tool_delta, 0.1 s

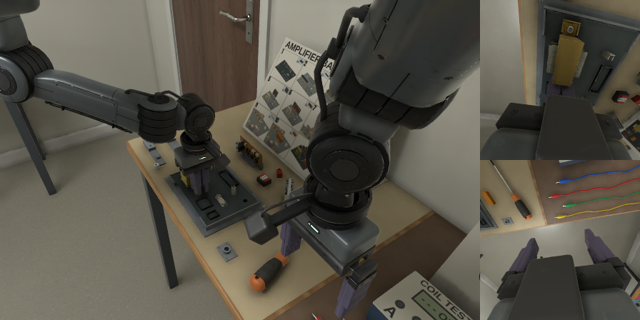R 101 401 259, 0 100 0, 55 0 -84, 94. L -96 591 622, -1 100 0, 85 0 53, 8. Base. Camera 630, 0 63 78, 100 0 0

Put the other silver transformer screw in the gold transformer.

L500500502500500500499 B500500500
